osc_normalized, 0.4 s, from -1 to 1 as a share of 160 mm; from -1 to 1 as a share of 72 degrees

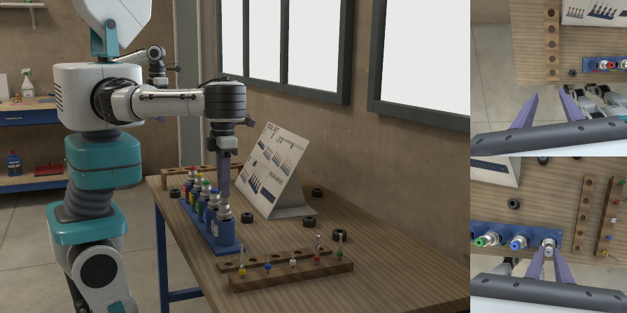R 329 -235 171, -1 0 -100, -18 -98 0, 25. L 350 409 293, 0 0 -100, -2 -100 0, 54. Base. Camera -201 -1365 580, 44 87 -24, 89 -45 -1

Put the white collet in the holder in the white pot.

[0.002, -0.001, -0.124, 0.000, 0.000, 0.000, 1.00, 0.000, 0.000, 0.000, 0.000, 0.000, 0.000, 0.15, 0.000, 0.000, 0.000]
